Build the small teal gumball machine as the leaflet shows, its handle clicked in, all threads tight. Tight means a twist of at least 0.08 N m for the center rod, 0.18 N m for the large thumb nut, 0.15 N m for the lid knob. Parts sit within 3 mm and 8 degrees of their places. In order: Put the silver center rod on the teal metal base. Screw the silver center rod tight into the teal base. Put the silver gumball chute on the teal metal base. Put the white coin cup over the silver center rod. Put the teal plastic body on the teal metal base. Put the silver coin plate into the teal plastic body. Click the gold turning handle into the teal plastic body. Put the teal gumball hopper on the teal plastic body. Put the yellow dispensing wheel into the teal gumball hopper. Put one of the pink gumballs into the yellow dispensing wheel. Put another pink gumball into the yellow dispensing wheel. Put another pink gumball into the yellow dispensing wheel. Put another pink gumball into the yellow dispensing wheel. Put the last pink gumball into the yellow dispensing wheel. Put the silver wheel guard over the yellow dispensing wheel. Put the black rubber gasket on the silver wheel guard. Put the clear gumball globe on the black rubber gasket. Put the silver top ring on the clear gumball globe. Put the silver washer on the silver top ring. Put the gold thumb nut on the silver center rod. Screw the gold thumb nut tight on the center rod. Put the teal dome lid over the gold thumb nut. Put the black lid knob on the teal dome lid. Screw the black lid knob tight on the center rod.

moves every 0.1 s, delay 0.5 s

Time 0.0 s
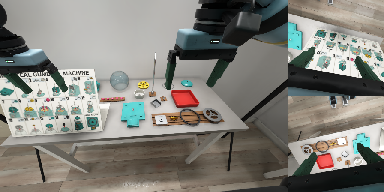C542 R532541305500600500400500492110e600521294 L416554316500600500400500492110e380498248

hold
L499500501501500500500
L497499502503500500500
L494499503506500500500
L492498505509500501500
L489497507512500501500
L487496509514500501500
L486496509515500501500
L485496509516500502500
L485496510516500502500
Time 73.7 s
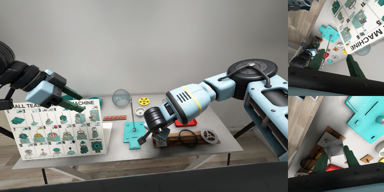C542 R518627312514596522416500554043e578540313 L443566312541588523451500587060e362541255

R481502496500484500500
R476503497500485500500
R470505498500487500500e474501501
R466507500500489500500
R467508502500491500500
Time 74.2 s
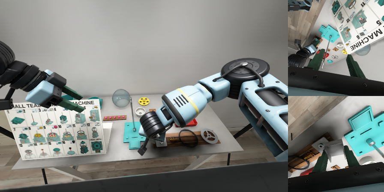C542 R511628309506597525403500523043e574540314 L443566312541588523451500587060e362541255

R471510502500492501500
R480510502500495501500
R488509501500497500500
R494507500
R498505500
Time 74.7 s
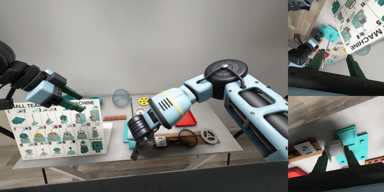C542 R494631309501597525400501500043e560543314 L443566313541588523451500587060e362541255

hold
R501501500
hold
hold
hold
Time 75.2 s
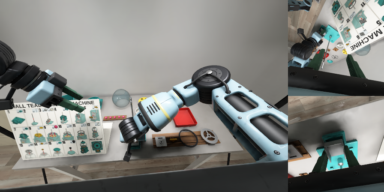C542 R488636309499597525400501494043e554546314 L443566313541588523451500587060e362541255

R500500500
R500502501
R499503501
R499503500
R499503500
R500504500
R500503499
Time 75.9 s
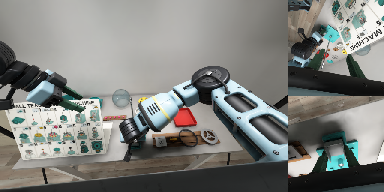C542 R488637309499597525400500494043e554547314 L443566313541588523451500587060e362541255

R500503499
hold
R500503499
hold
hold
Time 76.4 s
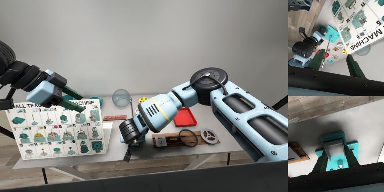C542 R488638310499597526400500494043e554548314 L443566313541588523451500587060e362541255

R500503499499500500519
hold
hold
hold
hold
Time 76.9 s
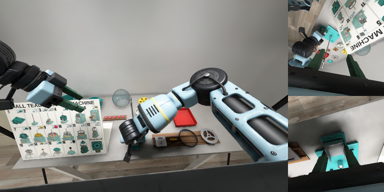C542 R488638309499596526400500494043e553548314 L443566313541588523451500587060e362541255

hold
R500499500500500500488
R500498500
hold
hold
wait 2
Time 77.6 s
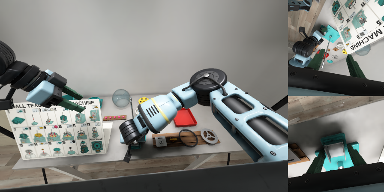C542 R488639309499597525400500494062e554548314 L443566313541588523451500587060e362541255

hold
hold
R500500500500500500484
hold
hold
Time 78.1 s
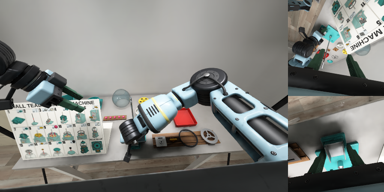C542 R488638309499597525400500494050e554548314 L443566313541588523451500587060e362541255

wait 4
R501500499
hold
hold
hold
R500500500500500500519
hold
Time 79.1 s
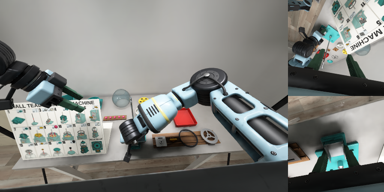C542 R488638309499597525400500494043e554548314 L443566313541588523451500587060e362541255

hold
hold
hold
hold
R500496499
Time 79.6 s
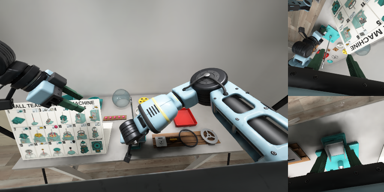C542 R488638309499597526400500494062e554548314 L443566313541588523451500587060e362541255

R500492498500500500505
R501486498
R504481498501499500509
R510478499502497500500
R518480501502496500506
R527483505503494500500
R535487509504492501507
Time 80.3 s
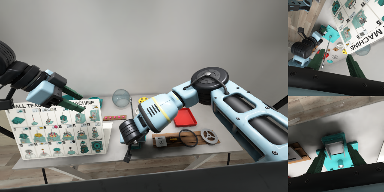C542 R488635308499597526400500494067e554546314 L443566313541588523451500587060e362541255

R539490511504491501500
R539492511505491501505e543485493
R534494515506490501500
R526496519506490502503
R518498525507489502500
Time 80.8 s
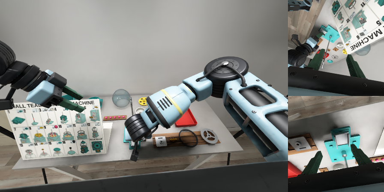C542 R498625309496595530401500486085e568537314 L443566313541588523451500587060e362541255

R510500529507488503503
R505502532508488504500
R502502533508488504500e523515493
R499503532508488504500e521520494
R496504533508489504503e516522496
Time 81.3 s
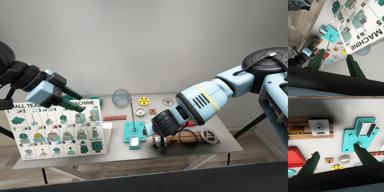C542 R515622318486591538405499468094e590532309 L443566312541588523451500587060e362541255

R490508532507491504500
R482511531506493503500
R476514529505495503500
R472516527504496504500
R473514523504497503500
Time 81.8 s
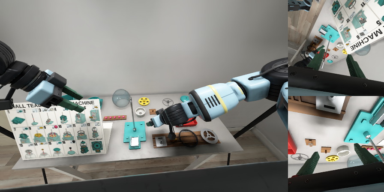C542 R517623335470584546416499446100e601539306 L443566312541588523451500587060e362541255

R476512519503498502500
R482509514502498502500
R489505509
R494502504501500501500
hold
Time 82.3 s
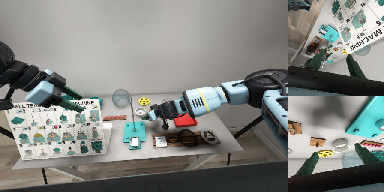C542 R506630351460577550422500437100e591549310 L443566312541588523451500587060e362541255

hold
hold
R499502501
R498506503500500500503
R495510506
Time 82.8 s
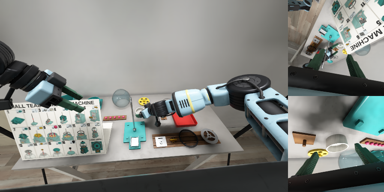C542 R499633357457575551424500436100e586552311 L443566312541588523451500587060e362541255

R493513509500500500496
R492514509
R493512509
R494509506
R496506504
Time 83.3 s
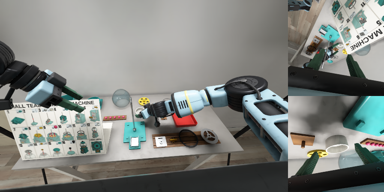C542 R498636358457574551423500436103e584554312 L443566312541588523451500587060e362541255

R498503502
hold
hold
R500500500500500500460
R500500500500500500460
